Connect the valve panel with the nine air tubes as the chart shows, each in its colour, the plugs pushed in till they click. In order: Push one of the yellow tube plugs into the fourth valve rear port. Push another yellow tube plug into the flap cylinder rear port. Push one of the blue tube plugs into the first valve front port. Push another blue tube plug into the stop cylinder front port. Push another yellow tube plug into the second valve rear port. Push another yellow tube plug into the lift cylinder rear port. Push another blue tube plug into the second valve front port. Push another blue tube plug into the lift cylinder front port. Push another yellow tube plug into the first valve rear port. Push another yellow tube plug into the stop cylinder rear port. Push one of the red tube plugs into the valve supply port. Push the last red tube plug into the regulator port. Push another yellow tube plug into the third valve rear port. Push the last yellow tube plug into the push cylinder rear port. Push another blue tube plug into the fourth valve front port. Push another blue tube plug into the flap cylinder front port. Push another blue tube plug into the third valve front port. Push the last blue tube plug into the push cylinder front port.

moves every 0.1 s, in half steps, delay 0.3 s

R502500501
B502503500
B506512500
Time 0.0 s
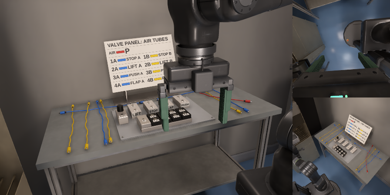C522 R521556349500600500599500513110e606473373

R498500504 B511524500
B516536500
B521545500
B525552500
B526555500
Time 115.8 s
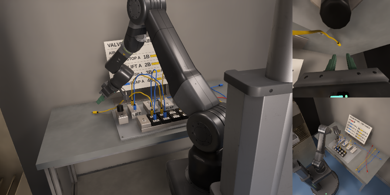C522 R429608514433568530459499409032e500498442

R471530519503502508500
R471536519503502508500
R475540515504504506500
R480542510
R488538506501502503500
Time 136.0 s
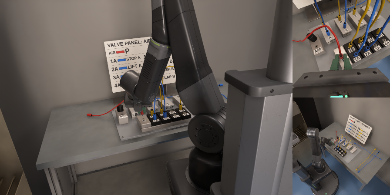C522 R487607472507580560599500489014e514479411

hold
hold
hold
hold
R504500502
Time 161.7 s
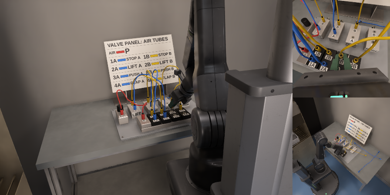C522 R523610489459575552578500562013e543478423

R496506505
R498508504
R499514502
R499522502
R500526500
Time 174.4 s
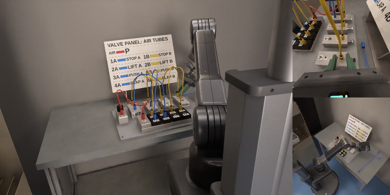C522 R536615537431565470460500592030e555524479

R531462515502500496500
R551442524503500493500
R570432531508500484500
R581434538513500473500
R590448549519500460500
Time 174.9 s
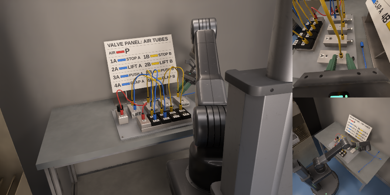C522 R539612538431566470460500592030e556523479

R596466559522498449500
R599482567525498443500
R600492574528498440500
R601500577529498439500
R599506580530498437500
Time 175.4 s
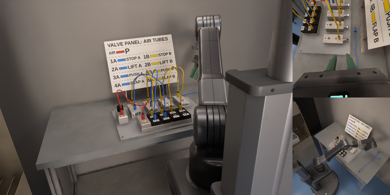C522 R563596551455587480460500591030e559521477

R598514582530498437500
R596522583530498437500
R596528587529498439500
R592534586528498440500
R582542579528498440500
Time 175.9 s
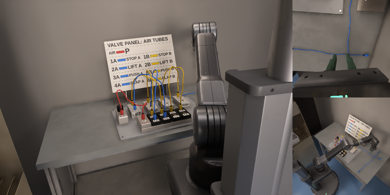C522 R591596573509600504458500591030e557528482

R567546569529498443500
R544552552526496450500
R525560536521496461500
R510560520512496475500
R505556509506498487500
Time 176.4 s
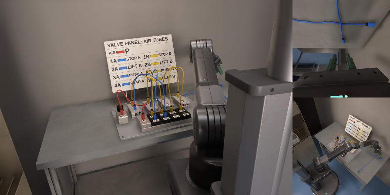C522 R614605594558577527458500591030e556547490

R501534503
R498518499
R496504498
hold
hold
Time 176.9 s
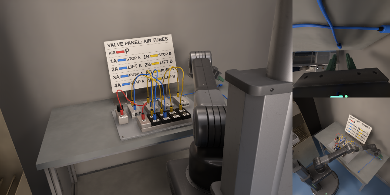C522 R619619600571561535456500590030e556559493

hold
hold
hold
R498498495
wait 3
R498502495501492498500
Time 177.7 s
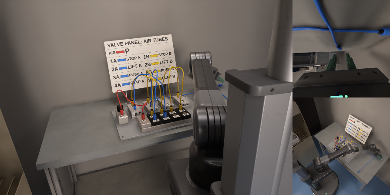C522 R618620600571561535456500590030e556559493

R495506491501486498500
R494510488500484500500
R494516490502486501500
R496520494
R497522496500496500500
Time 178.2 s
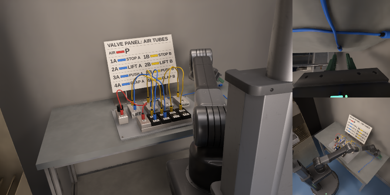C522 R618621599570560538452500588030e557555492

R498518499
R501510498500500500500
R499504497
hold
hold
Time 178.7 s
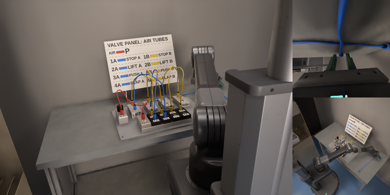C522 R617627598567560544445500584030e559553492

R498498499500500500471
hold
hold
hold
hold
hold
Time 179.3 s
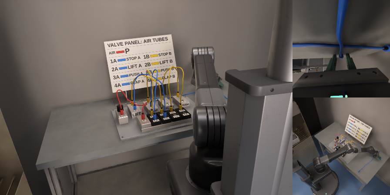C522 R617628598567560544445500584029e559554492

R499496497
R499492497
R500482496
R506458492499502502500
R514434484497504505500
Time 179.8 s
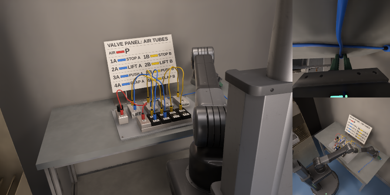C522 R617627598567560544445500584014e559554492

R525408470493506510500
R537396455491510514500
R543392441490512517500
R548396432488514521500
R541400427488516521500
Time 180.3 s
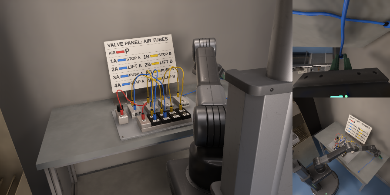C522 R622611594565565539448500586014e559544489

R535404421489516524500
R530408413489518524500
R527412405488518525500
R518420400490520526500
R512424395489522528500
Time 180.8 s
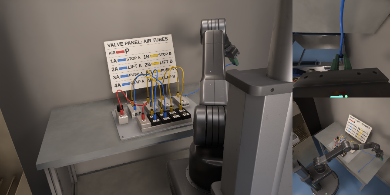C522 R633585575555580525460499592014e565524478

R501432390490522531500
R490440385492522531500
R476452382494524532500
R464462385493526534500
R447474388494526535500
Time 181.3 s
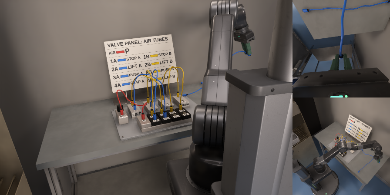C522 R637565548535593509478499598014e570508464

R432486391497528534500
R421498396497528534500
R417508403499526535500
R412520414502524534500
R406526422503524530500
